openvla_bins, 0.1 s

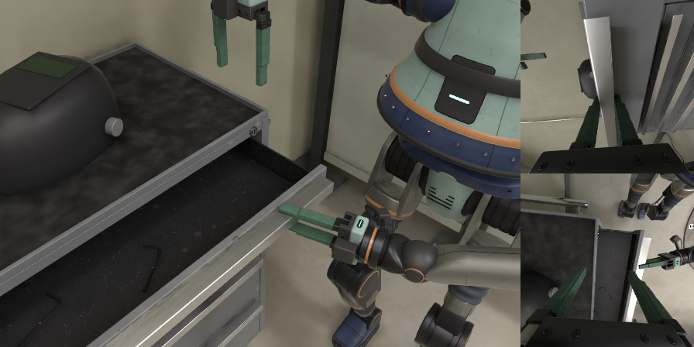R -31 -175 786, -1 75 66, 74 45 -51, 80. L 45 75 826, -91 -29 31, -1 75 66, 24. Camera 1518, 1 -75 -66

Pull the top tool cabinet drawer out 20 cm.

128 128 128 128 128 128 255 130 130 126 128 128 128 0
